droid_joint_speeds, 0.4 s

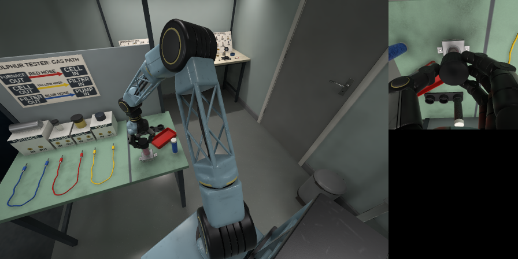R joints 23 35 30 106 -25 45 -45, 700 -1 955, 0 0 -100, 41 91 0, 51, tips 0 -37 175, 30 23 176, 0 37 178, -30 22 176. Torso joints 505. Camera 5 152 1661, 57 -45 -69, -62 -79 0

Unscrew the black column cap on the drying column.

[0.28, 0.12, 0.41, 0.00, -0.36, 0.12, -1.53, 0.76, 0.000, 0.000, 0.000, 0.000, 0.000, 0.000, 0.000, 0.000, 0.000, 0.000, 0.000, 0.000, 0.000]
